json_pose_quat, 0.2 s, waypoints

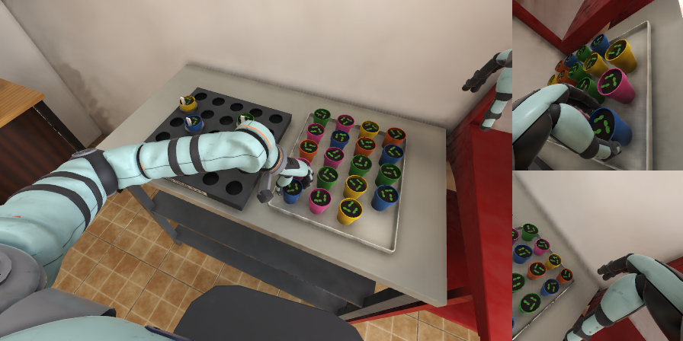R 505 -244 288, 0 0 -100, 100 0 0, 81, tips 13 -10 103, 18 89 104, 3 89 105. L 417 23 57, 0 0 -100, -58 82 0, 48, tips 13 -9 104, 18 -69 105, 4 -70 105. Base. Head 15 50. Camera 106 19 551, 56 17 -81, 26 -97 -2
{"right": {"position": [0.505, -0.244, 0.288], "rotation": [0.001, -0.707, -0.707, 0.000], "gripper": 0.081, "thumb": [0.013, -0.010, 0.103], "index": [0.018, 0.089, 0.104], "middle": [0.003, 0.089, 0.105]}, "left": {"position": [0.417, 0.023, 0.057], "rotation": [0.000, 0.302, -0.953, 0.002], "gripper": 0.048, "thumb": [0.013, -0.009, 0.104], "index": [0.018, -0.069, 0.105], "middle": [0.004, -0.070, 0.105]}, "base": [0.000, 0.000, 0.000], "head": [0.264, 0.874]}

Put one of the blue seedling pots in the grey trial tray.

{"right": {"position": [0.505, -0.243, 0.288]}, "left": {"position": [0.417, 0.023, 0.056], "gripper": 0.044, "thumb": [0.012, -0.009, 0.104], "index": [0.018, -0.068, 0.105], "middle": [0.003, -0.066, 0.105]}}
